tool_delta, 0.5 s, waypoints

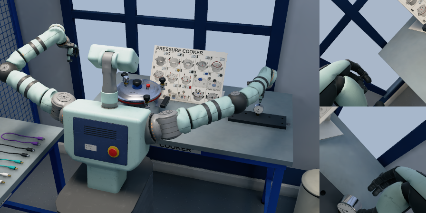R 504 952 1634, 0 100 1, 28 -1 96, 36, tips 13 15 104, 17 63 105, 3 64 106. L -449 781 1748, 1 100 0, -29 0 -96, 25, tips 13 -14 91, 13 -65 92, 6 -37 63. Base. Camera 1924, -1 52 85, 100 1 0

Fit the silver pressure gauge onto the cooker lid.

R502499546501499500499t500501500i500499500m500498500 L500499500500500500501t500500500i500499500m500500499
